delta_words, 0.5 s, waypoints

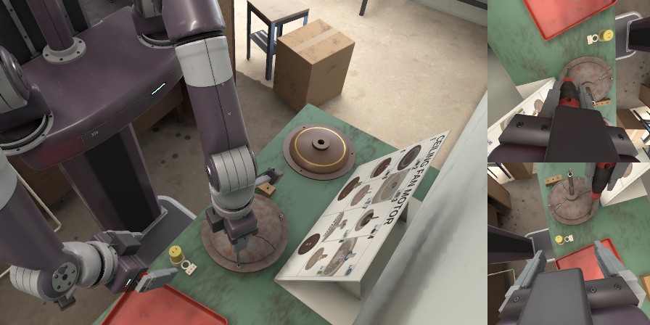R -174 659 274, 39 82 42, 73 0 -68, 94. L -18 660 317, 0 100 0, -44 0 90, 33. Base. Camera 865, 0 80 60, 100 0 0

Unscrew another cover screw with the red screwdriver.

R right 0 L down 3 away 1 cw 21 close 10 B500500500
